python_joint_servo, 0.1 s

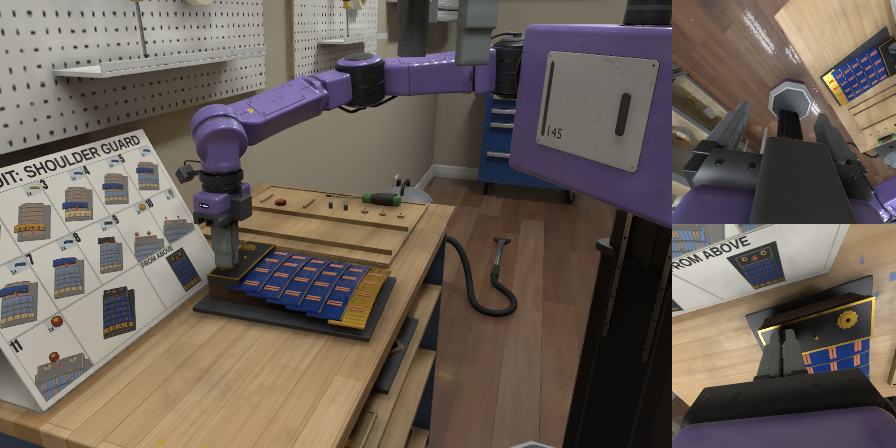R joints 85 31 84 61 61 95 47, 633 -229 79, 1 0 -100, -71 -70 -1, 8. L joints 165 7 22 84 20 -102 53, 484 157 434, 0 0 -100, 0 -100 0, 94. Torso joints 736. Base. Camera 762 610 462, -34 -87 -36, -93 36 1
right.servo_j([1.479, 0.544, 1.466, 1.073, 1.068, 1.664, 0.825])
right.gripper.move(0.008)
left.servo_j([2.888, 0.129, 0.387, 1.471, 0.344, -1.787, 0.926])
left.gripper.move(0.094)
torso.move(0.736)
base.move(0.000, 0.000, 0.000)

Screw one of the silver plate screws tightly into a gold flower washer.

right.servo_j([1.471, 0.538, 1.480, 1.059, 1.058, 1.679, 0.993])
right.gripper.move(0.005)
base.move(0.000, 0.000, 0.001)
